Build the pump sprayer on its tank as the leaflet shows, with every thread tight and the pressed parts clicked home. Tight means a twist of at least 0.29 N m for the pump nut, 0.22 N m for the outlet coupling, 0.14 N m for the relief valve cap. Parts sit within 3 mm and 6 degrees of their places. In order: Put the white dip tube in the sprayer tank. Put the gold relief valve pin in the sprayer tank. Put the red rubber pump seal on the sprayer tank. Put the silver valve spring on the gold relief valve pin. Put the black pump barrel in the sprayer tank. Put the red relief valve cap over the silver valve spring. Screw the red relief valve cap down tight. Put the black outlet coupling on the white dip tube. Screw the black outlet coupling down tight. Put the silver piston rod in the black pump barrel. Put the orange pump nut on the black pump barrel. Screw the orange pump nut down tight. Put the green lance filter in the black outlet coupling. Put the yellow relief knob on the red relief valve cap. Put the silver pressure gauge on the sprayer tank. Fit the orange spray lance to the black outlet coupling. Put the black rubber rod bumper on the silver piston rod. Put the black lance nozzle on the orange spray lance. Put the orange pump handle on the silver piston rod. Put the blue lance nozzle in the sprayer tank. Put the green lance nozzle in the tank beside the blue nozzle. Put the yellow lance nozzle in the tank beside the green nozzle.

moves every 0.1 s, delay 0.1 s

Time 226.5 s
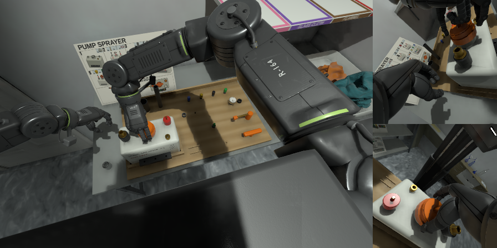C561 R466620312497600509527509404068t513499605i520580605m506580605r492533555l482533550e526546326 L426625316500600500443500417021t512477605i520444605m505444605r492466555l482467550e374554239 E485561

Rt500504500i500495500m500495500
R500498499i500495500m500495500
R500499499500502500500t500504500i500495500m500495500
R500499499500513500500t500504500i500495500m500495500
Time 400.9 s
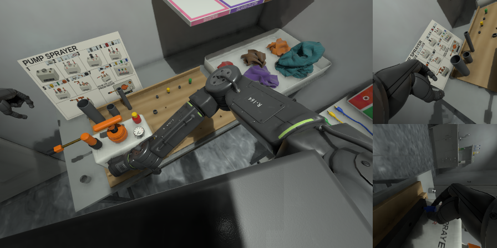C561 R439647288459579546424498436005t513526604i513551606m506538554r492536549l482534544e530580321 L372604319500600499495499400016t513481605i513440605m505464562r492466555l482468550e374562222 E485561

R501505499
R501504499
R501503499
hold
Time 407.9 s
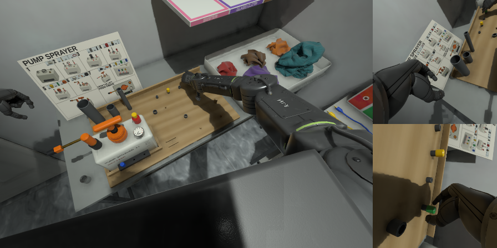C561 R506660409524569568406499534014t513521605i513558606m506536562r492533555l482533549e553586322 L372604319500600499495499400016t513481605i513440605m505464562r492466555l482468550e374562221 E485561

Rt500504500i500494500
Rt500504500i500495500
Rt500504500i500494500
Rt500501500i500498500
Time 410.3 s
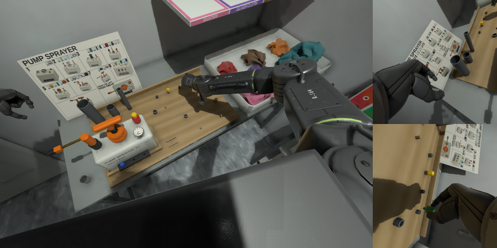C561 R505648388516569571403500523005t513526605i514551606m506538553r492535547l482535543e575574322 L372604319500600499495499400016t513481605i513440605m505464562r492466555l482468550e374562221 E485561

R493493431499490500500
R491492431499491500500r500500501
R490491432499491500500i501492497e517499492
R489491432500490500500m500500501e513501493
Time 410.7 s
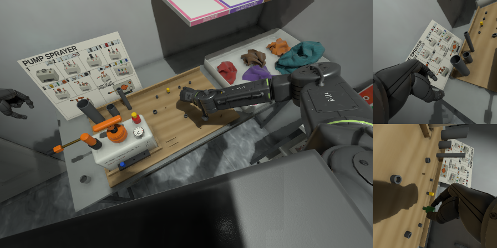C561 R502645364508569572401500512005t513526605i513551606m506538554r492535548l482535544e585574319 L372604319500600499495499400016t513481605i513440605m505464562r492466555l482468550e374562222 E485561

R486492432500489500500e506502496
R483494432500489500500
R480494433500489500500
R477494435500489500500
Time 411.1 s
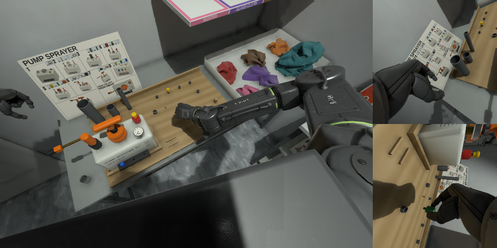C561 R496643340499569572400500499005t513526605i513551606m506538554r492535548l482535544e586576317 L372604319500600499495499400016t513481605i513440605m505464562r492466555l482468550e374562222 E485561

R474494437500489500500e481514504
R471495438500488499500
R467495440500488499500
R462496442500487500500
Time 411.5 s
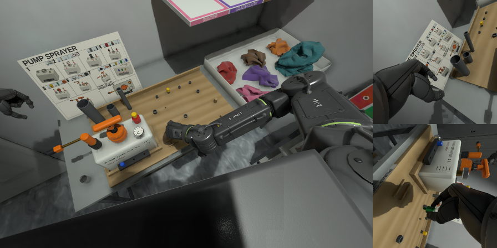C561 R486641319489569572401501485005t513526605i513551605m506538554r492535548l482535544e578582319 L372604319500600499496499400016t513481605i513440605m505464562r492466555l482468550e374562222 E485561

R457498446500487500500e452519505
R452499451500486500500e445516504
R448500456500485500500e441512503
R445502463499485500500e442508500
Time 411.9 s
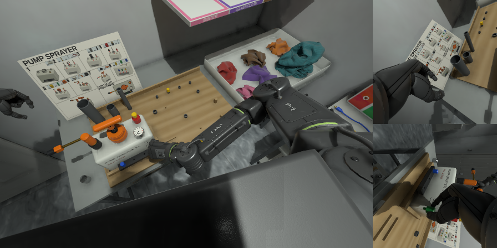C561 R469641301478569569405501469005t513526605i513551605m506538554r492535548l482535544e559589320 L372604319500600499496499400016t513481605i513440605m505464562r492466555l482468550e374562222 E485561

R444505472499484500500e445503499
R451508482500486500500
R465513491500488500500
R480512496500492500500
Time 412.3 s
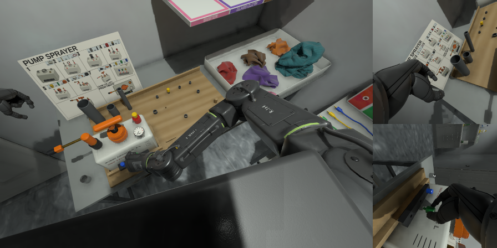C561 R451644293467569565412502453005t513526605i513550605m506538554r492535548l482535544e543590319 L372604319500600499496499400016t513481605i513440605m505464562r492466555l482468550e375562222 E485561

hold
R499503500
hold
R501500500
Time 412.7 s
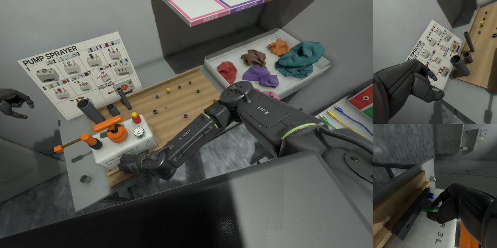C561 R449646293465569563413502450005t513526605i513550605m506538554r492535548l482535544e541590319 L372604319500600499495499400016t513481605i513440605m505464562r492466555l482468550e374562222 E485561

hold
hold
R502501499500500503500
R503503499500500504500
R503505499500500504500
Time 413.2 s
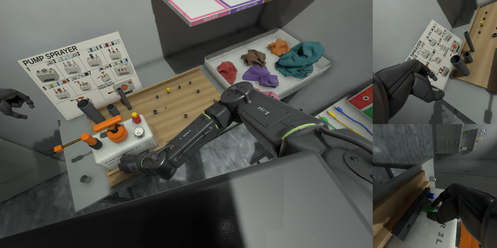C561 R449647293463568563413500450005t513526605i513550605m506538554r492535548l482535544e543592318 L372604319500600499495499400016t513481605i513440605m505464562r492466555l482468550e374562222 E485561

R503506499
R502506499
R502505499
R501504499
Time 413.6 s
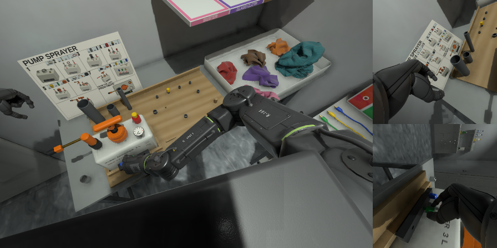C561 R449649292462568563413498450005t513526605i513550605m506538554r492535548l482535544e544594317 L372604319500600499495499400016t513481605i513440605m505464562r492466555l482468550e374562222 E485561

hold
hold
hold
R501501499
R501504499
